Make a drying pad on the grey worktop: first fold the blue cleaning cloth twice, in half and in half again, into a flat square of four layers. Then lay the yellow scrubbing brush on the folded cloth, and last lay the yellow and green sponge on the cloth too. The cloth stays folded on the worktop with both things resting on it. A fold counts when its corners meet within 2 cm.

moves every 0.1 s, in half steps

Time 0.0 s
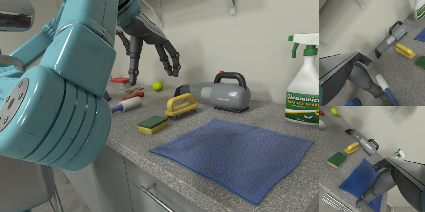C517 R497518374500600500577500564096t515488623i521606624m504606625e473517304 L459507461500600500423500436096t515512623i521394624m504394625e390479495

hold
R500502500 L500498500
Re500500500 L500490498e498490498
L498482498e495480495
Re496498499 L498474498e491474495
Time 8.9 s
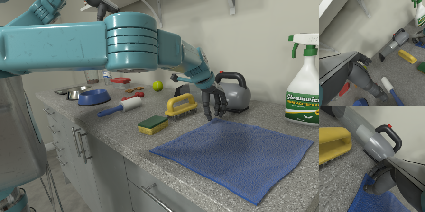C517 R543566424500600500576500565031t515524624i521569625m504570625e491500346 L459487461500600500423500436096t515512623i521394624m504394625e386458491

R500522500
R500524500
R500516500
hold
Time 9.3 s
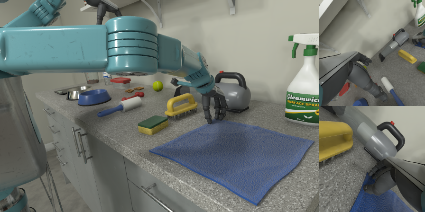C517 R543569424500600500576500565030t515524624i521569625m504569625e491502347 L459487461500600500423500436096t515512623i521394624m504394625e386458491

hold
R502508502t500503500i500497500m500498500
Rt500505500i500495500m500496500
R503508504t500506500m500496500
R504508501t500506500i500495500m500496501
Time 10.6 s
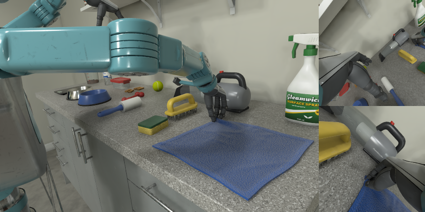C517 R545568426500600500576500565003t515536625i521554626m504554625e491502350 L459487461500600500423500436096t515512623i521394624m504394625e386458491

R504510501t500501499i500493499m500495500
R502510502m500495500
Rt501505499i500498499m500500499
Rt501511498i499496499m500499499
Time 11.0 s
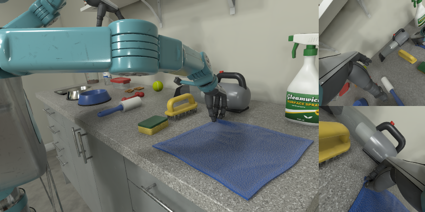C517 R546568427500600500576500565002t515532625i521549625m504550625e491503350 L459487461500600500423500436096t515512623i521394624m504394625e386458491

R500510498t501513497i499496498m500499499
hold
Ri500494498
hold
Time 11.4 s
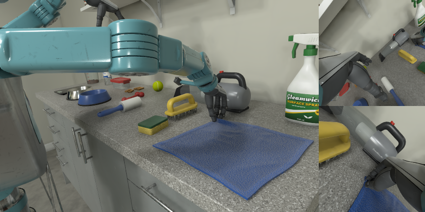C517 R546568427500600500576500565002t514534625i521551626m504551625e491503351 L459487461500600500423500436096t515512623i521394624m504394625e386458491

R497494494t502514496i499492497m500497499
R490468490t502515496i499492497e501476480
R485442484
R479424481m501496498
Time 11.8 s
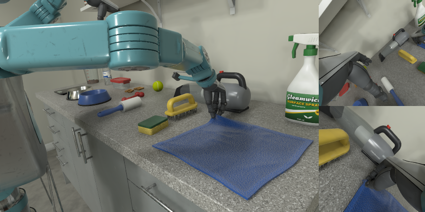C517 R544562425500600500576500565001t515535625i521551626m504551625e491499347 L459487461500600500423500436096t515512623i521394624m504394625e386458491

R471422475t502515495i499491496
R462426468
R450432458
R439440450
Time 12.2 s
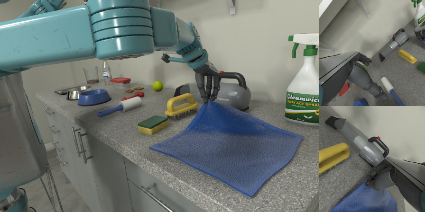C517 R536547418500600500576500565000t515536625i522551626m505551625e489493335 L459487461500600500423500436096t515512623i521394624m504394625e386458491

R429456443499500504500e476480431
R423478440495500507500e472490430
R419502443493500509500
R418526449492500512500
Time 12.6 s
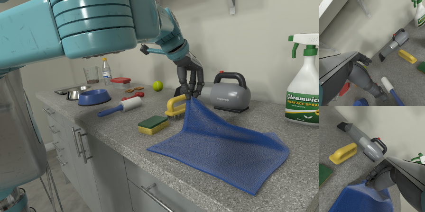C517 R520541406498600498576503565000t515536625i522551626m505551625e483491320 L459487461500600500423500436096t515512623i521394624m504394625e386458491

R420544457492500512500
R423558467492500510500
R433558475493500509500
R449548485495500507500
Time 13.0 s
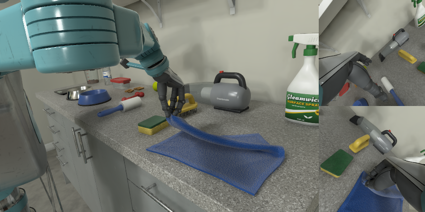C517 R504552398491599493576512564000t515535625i522551626m505551625e479495313 L459487461500600500423500436096t515512623i521394624m504394625e386458491

R470530493
R487514498498498502500
hold
hold
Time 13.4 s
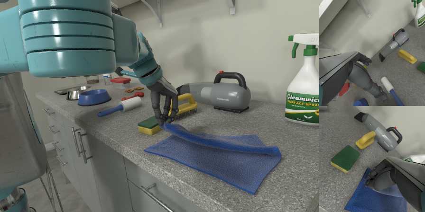C517 R500556397489599491575514565000t515535625i522551626m505551625e479496313 L459487461500600500423500436096t515512623i521394624m504394625e386458491

R500500500
hold
R498502498
R482508489507498493500
R466516478513496483500
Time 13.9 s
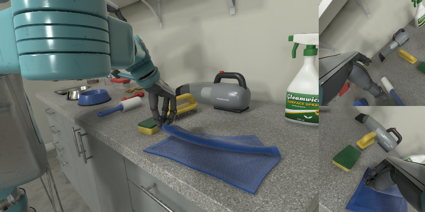C517 R498557396493600494575509566000t515535625i522551626m505551625e478496311 L459487461500600500423500436096t515512623i521394624m504394625e386458491

R461522472520496476500
R466528478522496476500
R478532488521496478500
R489530494517498483500
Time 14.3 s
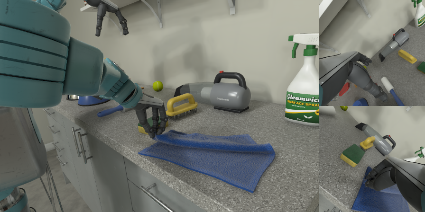C517 R493563392509599509573487567000t515536625i522551626m505551625e469499301 L459487461500600500423500436096t515512623i521394624m504394625e386458491

R496520499510500490500
R498508500503500495500
hold
Rt501514496
hold
R500498498t501512496i498492497m500498498
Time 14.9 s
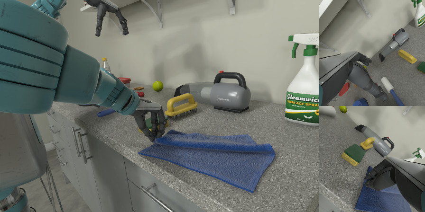C517 R492564392512598512572483567000t515536625i522551626m505551626e468500300 L459487461500600500423500436096t515512623i521394624m504394625e386458491

R497498494t501502498i499502500m499506500
R493498493t500492499i499512500m499515500
R492498491t500488500i500517500m500513500
R495496493t500488500i500516499m500512500
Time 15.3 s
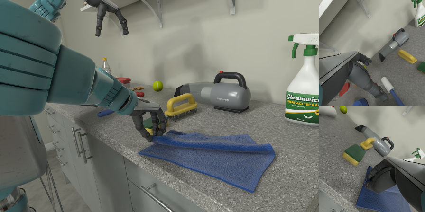C517 R491564391513598512572483567017t515530624i521561626m504563625e467499298 L459487461500600500423500436096t515512623i521394624m504394625e386458491

Rt500494500i500509499
Ri500503500
hold
Ri500499500
Ri500499500
hold
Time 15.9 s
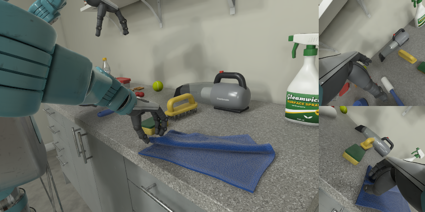C517 R491563391513598512572483567030t515524624i521569625m504569625e466499298 L459487461500600500423500436096t515512623i521394624m504394625e386458491

R500496500498500502500
R502482502492498510500
R507462505483496517500
R514442510481496520500
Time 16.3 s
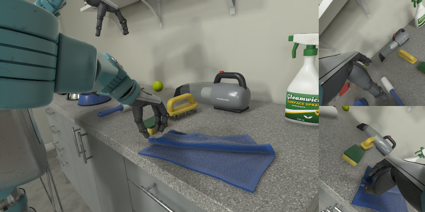C517 R492558391504600504572494569030t515524624i521569625m504569625e468499299 L459487461500600500423500436096t515512623i521394624m504394625e386458491

R523430514485498517500
R550442508492502510500
R579462497497506505500
R596480490500508500500
